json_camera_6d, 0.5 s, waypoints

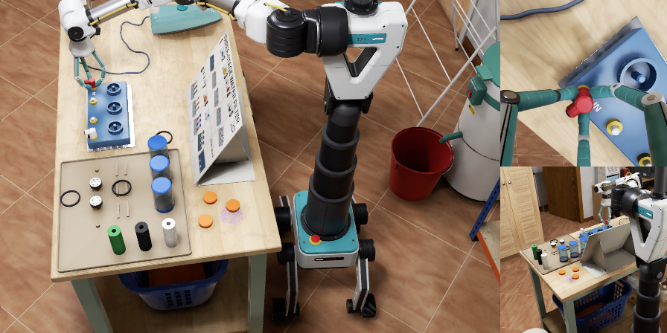R -542 -286 2132, 2 64 77, 49 67 -56, 15, tips 0 -14 198, 12 8 199, -12 7 199. Base. Camera 2414, 1 -62 -78
{"arm": {"position": [-0.542, -0.286, 2.132], "rotation": [0.874, -0.385, 0.298, 0.486, 0.667, -0.565], "gripper": 0.015, "thumb": [0.000, -0.014, 0.198], "index": [0.012, 0.008, 0.199], "middle": [-0.012, 0.007, 0.199]}, "base": [0.000, 0.000, 0.000]}

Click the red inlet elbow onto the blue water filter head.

{"arm": {"position": [-0.542, -0.287, 2.130], "rotation": [0.873, -0.387, 0.296, 0.487, 0.665, -0.566], "gripper": 0.000, "thumb": [0.000, -0.004, 0.195], "index": [-0.002, 0.000, 0.193], "middle": [0.002, -0.001, 0.193]}, "base": [0.000, 0.000, 0.000]}
